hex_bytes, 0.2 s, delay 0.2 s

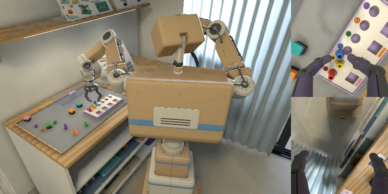R 244 520 1184, 0 100 0, -99 0 14, 126, tips 0 -74 146, 0 74 147. L -363 749 1149, -1 98 18, 100 0 4, 33, tips 0 25 146, 0 -24 147. Base. Camera 1600, -1 54 84, 100 2 0

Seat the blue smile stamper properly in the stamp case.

8008008008008008000008008008008008008007F780382D7F87F17FDBD8800800800800800800800800800
